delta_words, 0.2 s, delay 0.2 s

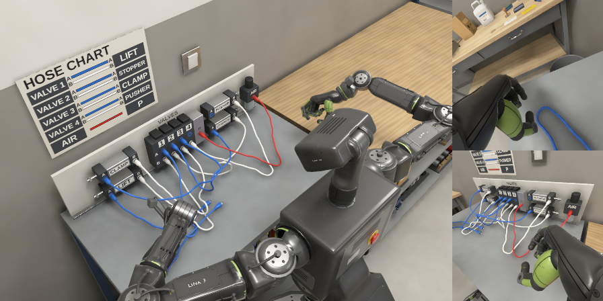R 275 965 1119, -37 74 -56, -84 0 55, 15, tips 17 26 107, 17 68 108, 6 44 74, -10 41 66, -22 39 60. L -248 1083 619, -11 99 11, 62 -2 79, 14, tips 17 -26 106, 17 -68 108, 7 -43 74, -10 -40 66, -21 -39 60. Base. Camera 1147, -3 70 72, 100 4 0

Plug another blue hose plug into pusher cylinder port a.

R right 0 close 1t500500500i499500500m500500500r500499500l500500500 L right 5 down 5 near 7 tipnear 1 open 1t500500500i500499500m500500500r500500500l500500500 B500500500
